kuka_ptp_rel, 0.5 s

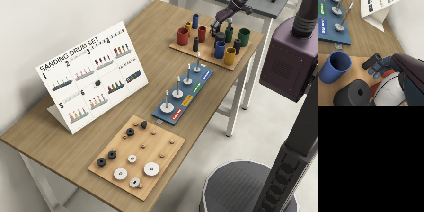R joints 96 68 -116 97 115 -38 -42, 482 -265 101, 0 0 -100, 57 82 0, 60, tips 13 3 105, 20 76 105, 5 76 105, -8 34 56, -18 33 50. Torso joints 730. Base. Camera -213 974 1107, 44 -50 -74, -75 -66 0

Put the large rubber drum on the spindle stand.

PTP_REL {A1 -5.44, A2 -1.63, A3 0.76, A4 -2.65, A5 1.29, A6 3.56, A7 -3.47}
GRIP(60.2)
